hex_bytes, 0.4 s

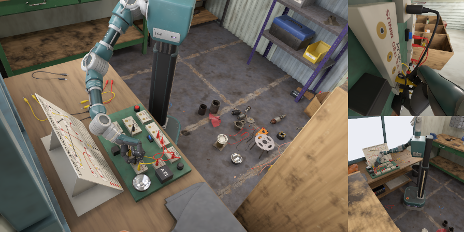R -26 952 571, 35 55 -76, 91 0 42, 0, tips 15 35 105, 19 55 108, 7 45 63, -10 43 56, -22 42 51. Base. Camera 1791, 10 74 67, 99 -14 0

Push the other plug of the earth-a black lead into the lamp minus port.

817809804800800800FFF800800800800800800800800800800800800800800800800800800
